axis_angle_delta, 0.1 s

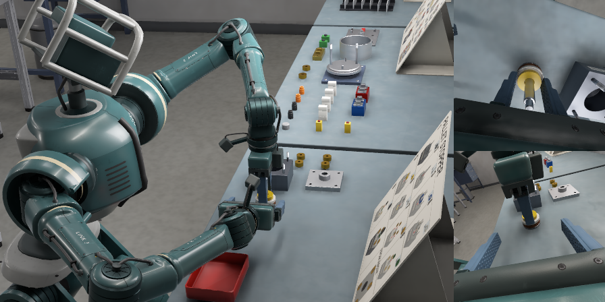R 407 36 65, -4 96 -29, 100 4 0, 102. L 402 133 37, 0 0 -100, -5 100 0, 41. Base. Camera 798 -1342 943, -28 84 -46, 96 28 -7

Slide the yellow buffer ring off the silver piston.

left rotation: 0.48 -0.85 -0.22 0.1; gripper: 0.0
base: 0.0 0.0 0.0
